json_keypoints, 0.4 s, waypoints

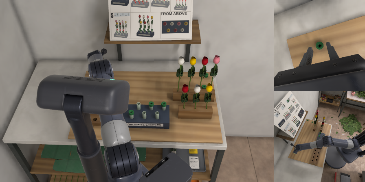R 702 -358 850, 31 -31 -90, -71 -71 0, 42. Base. Camera -423 293 2014, 54 -43 -72, -66 -75 -5
{"arm": {"points": [664.9, -320.7, 958.3, 724.1, -335.7, 850.5, 680.0, -379.7, 850.4]}, "base": [0.0, 0.0, 0.000]}

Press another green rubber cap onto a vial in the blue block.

{"arm": {"points": [666.9, -323.0, 952.3, 726.1, -338.0, 844.4, 682.0, -382.0, 844.3]}}
